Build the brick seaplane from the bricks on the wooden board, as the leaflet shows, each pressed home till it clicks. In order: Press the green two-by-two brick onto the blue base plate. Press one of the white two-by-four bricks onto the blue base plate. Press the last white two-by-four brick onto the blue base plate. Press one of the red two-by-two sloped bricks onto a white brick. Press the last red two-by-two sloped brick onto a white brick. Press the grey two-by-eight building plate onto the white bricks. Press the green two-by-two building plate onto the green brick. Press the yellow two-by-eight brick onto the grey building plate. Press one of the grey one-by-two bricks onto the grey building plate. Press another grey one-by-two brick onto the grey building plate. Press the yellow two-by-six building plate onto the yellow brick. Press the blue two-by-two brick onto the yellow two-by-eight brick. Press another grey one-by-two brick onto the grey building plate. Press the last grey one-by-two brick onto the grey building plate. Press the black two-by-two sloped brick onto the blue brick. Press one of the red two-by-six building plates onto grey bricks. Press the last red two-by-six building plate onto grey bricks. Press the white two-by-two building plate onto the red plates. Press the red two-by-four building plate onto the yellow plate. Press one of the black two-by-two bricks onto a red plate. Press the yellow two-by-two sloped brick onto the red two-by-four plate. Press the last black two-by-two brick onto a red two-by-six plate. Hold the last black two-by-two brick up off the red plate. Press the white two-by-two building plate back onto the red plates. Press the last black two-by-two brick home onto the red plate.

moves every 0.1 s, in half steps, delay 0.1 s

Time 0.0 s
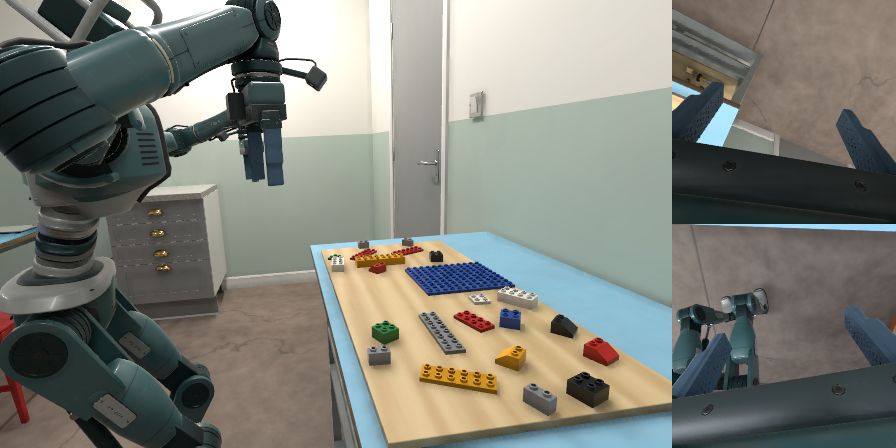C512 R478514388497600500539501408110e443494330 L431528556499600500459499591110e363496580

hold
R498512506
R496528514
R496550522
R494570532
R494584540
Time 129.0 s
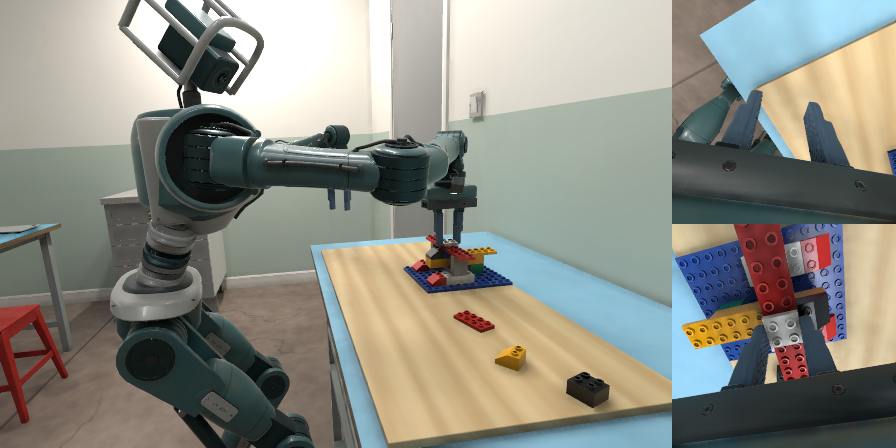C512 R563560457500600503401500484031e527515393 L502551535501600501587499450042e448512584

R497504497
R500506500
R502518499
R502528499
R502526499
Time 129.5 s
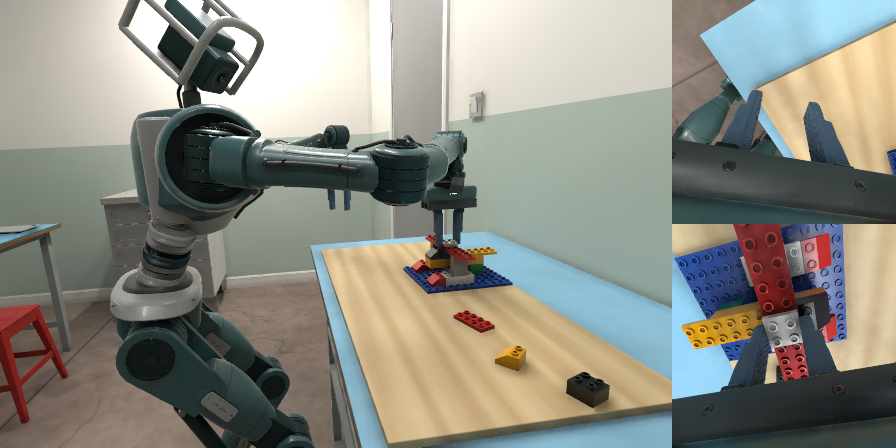C512 R563560457500600503401501484031e526516393 L502551535501600501587499450042e448512584

hold
hold
R501512498
R501504498500500500515
R501502498500500500511
hold
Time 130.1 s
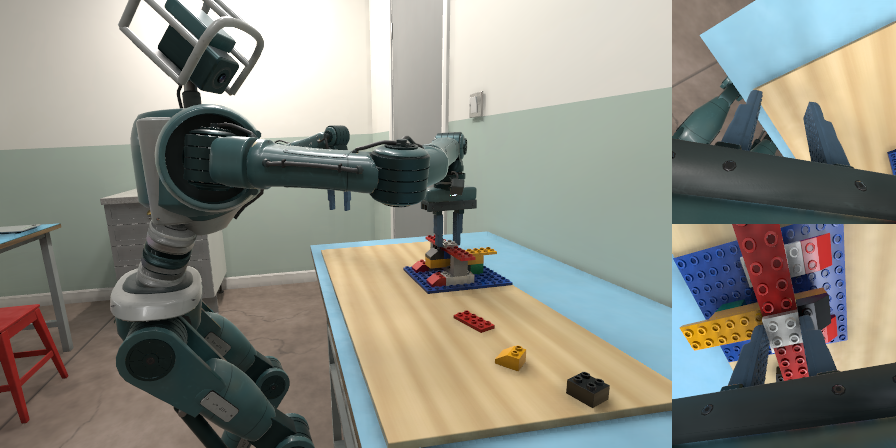C512 R563561457500600503401501484032e526516393 L502552535501600501587499450042e448512584

hold
R501496498
R501480489500506500500
R499464475500518500532
R500470448500534500500
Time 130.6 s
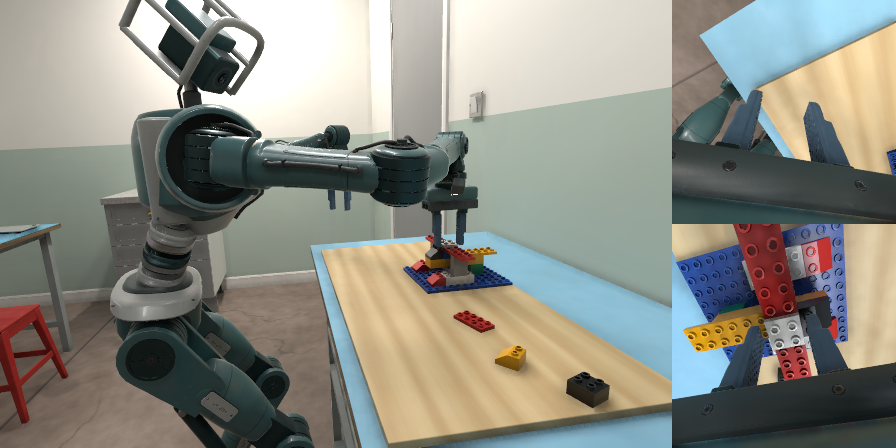C512 R563559455500600503401501486042e526515392 L502552535501600501587499450042e448512584

R501488423500550500500
R494500406500560500500
R489504401500564500500
R489512401501564502500
R493520402501564502500e457496429
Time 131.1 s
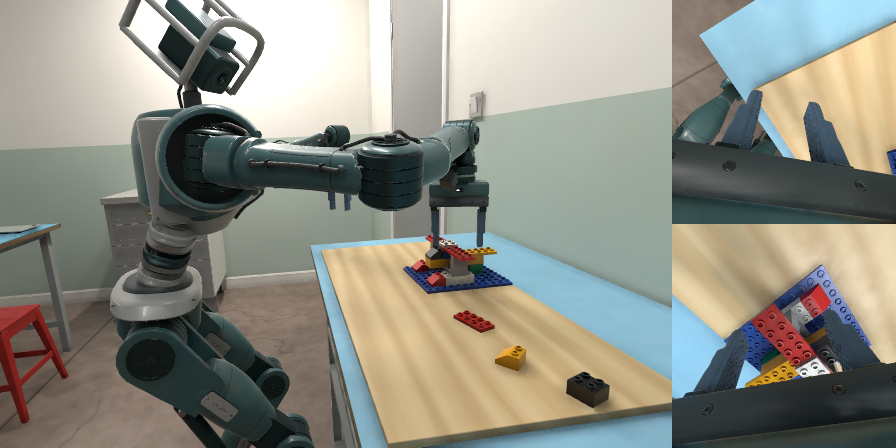C512 R561556435502600503406501534074e520514374 L502552535501600500587499450042e448512584

R496526404500564500500
R494532404500562500500
R491540409498556501500
R488546422498548501500
R493548446500534500500
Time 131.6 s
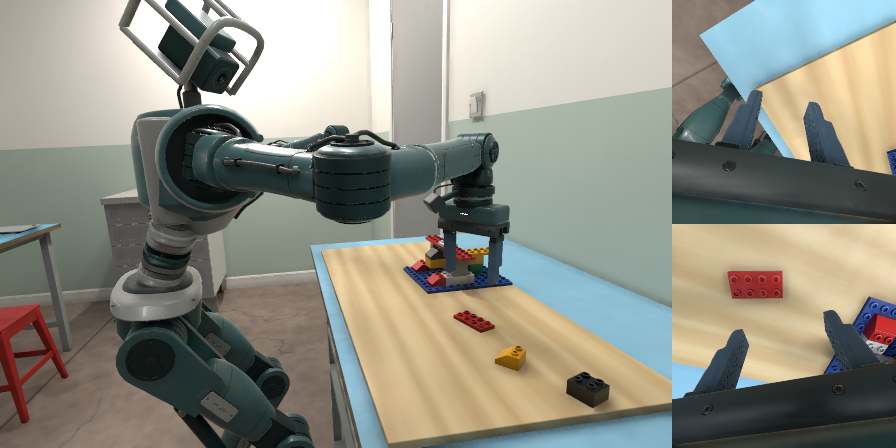C512 R559564409503600501441501581074e507514356 L502551535501600501587499450042e448512584

R498540471500518500500
R499524488
R499508496500502500500
hold
hold
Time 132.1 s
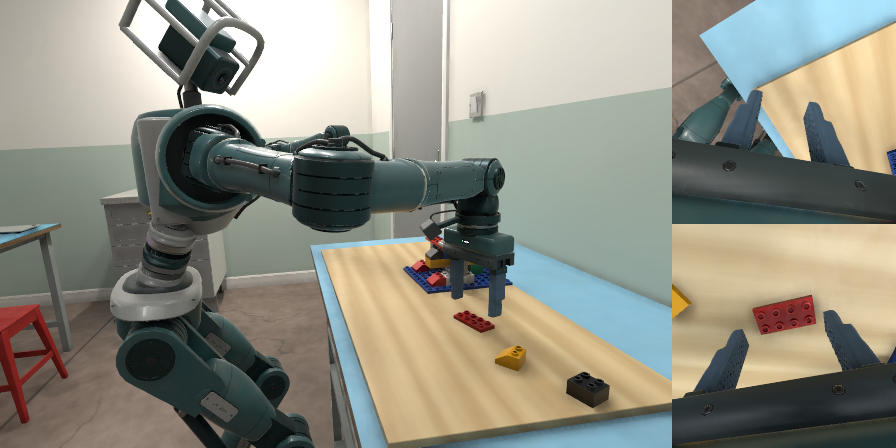C512 R558572401503600501456501590074e502515352 L502552535501600501587499450042e448512584

R500522500
R498540501
R498536499
R498522501500500500460
R498512501500500500460
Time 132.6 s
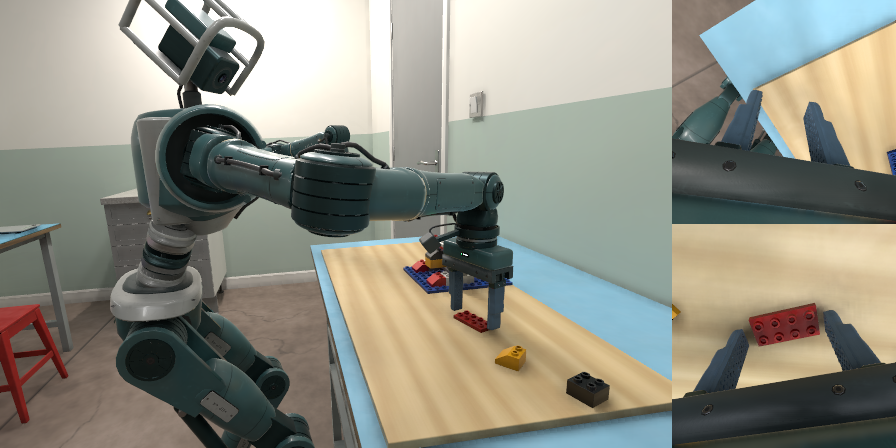C512 R558578401503600501456501590074e502517352 L502552535501600501587499450042e448512584

R500504500500500500460
R500500500500500500460
R500500500500500500490
R500500500500500500490
R500496500500500500490
R501474502
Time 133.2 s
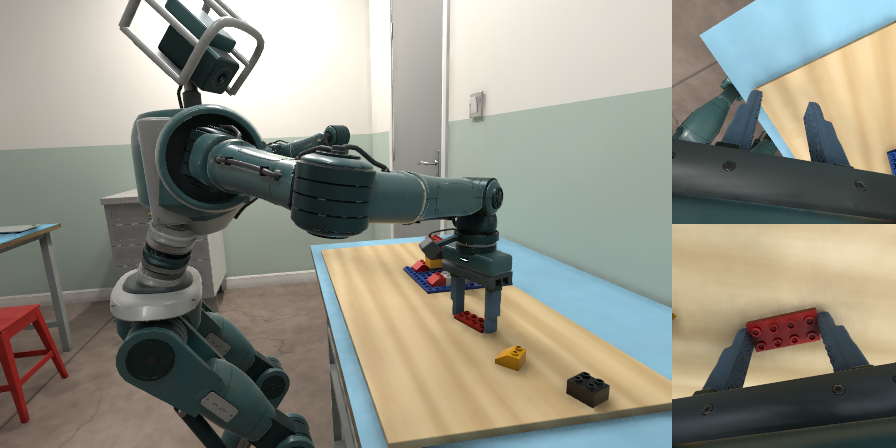C512 R558580401503600501456501590063e502517352 L502552535501600501587499450042e448512584

R502448506
R510428520500502500500
R522416542500506500500
R534424569501510502500
R541442588501512502500e564492573
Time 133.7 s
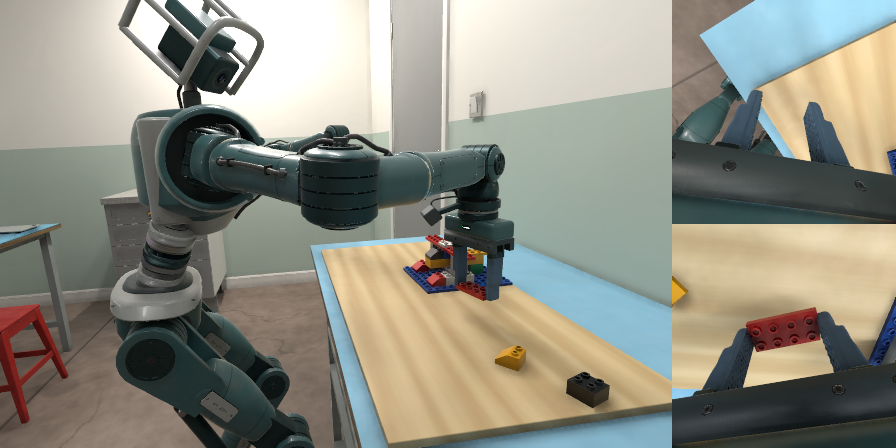C512 R560564406503600501458501591063e506515355 L502551535501600501587499450042e448512584

R548464603498514501500e567492589
R553480614499516498500e564492601
R550494611499516498500
R548502605499514498500
R550514604499514498500
